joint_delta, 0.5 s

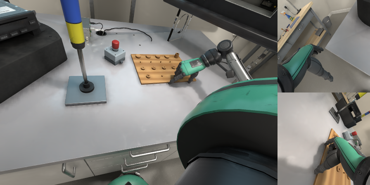R joints -25 52 60 95 100 -94 -89, 328 -554 772, 15 -7 -99, 45 89 1, 69, tips 15 -13 123, 15 99 125, 6 44 75, -10 40 66, -21 40 59. L joints 33 -6 15 139 -24 -115 1, 448 330 847, -1 0 -100, -82 -57 1, 96, tips 15 12 123, 21 -106 124, 4 -106 125, -13 -107 122, -28 -104 102. Torso joints 135. Base. Head -42 38. Camera 180 -57 1165, 40 -53 -75, -64 -74 18

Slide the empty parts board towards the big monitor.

R498519491478503518476496t500500500i500494502m500500500r500500500l499500500 L502501498500498498500500 B500500500
